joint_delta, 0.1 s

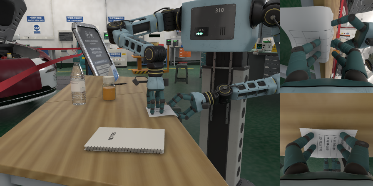R joints 76 42 -104 116 -110 74 34, 367 -120 14, 0 0 -100, -72 -70 0, 63, tips 18 -38 131, 19 41 131, -19 38 131, -19 -37 131. L joints -24 23 -49 112 -55 -7 -129, 297 -72 5, 65 -71 -25, 17 -19 97, 29, tips 18 23 131, 19 -22 131, -19 -22 131, -19 23 131. Torso joints 651. Camera 1150 407 276, -77 -60 -20, -61 79 -1

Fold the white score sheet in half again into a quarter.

R494490496497489499511474t500509499i500484498m500483498r500516498 L497497505495497507501503i500498501m500496501r500500500
